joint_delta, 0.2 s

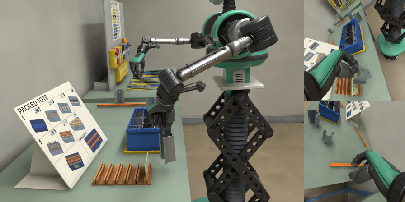R joints 46 70 -42 90 104 -68 -51, 481 -342 177, 0 0 -100, 50 87 0, 24, tips 15 27 124, 23 66 125, 6 67 125, -10 40 66, -21 40 59. L joints 54 99 -76 79 139 -74 -105, 304 550 134, 0 1 -100, -33 94 1, 0, tips 16 -41 124, 24 -53 125, 7 -52 125, -10 -42 56, -22 -42 51. Torso joints 357. Base. Camera 278 1549 507, 7 -97 -25, -100 -6 -4

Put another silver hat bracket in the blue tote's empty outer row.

R499501500500501501499501t500500500i500500500m500500500r500500500l500500499 L539515500514483475527501t506462478i495518491m498519488r500501500l500500500 B500500500
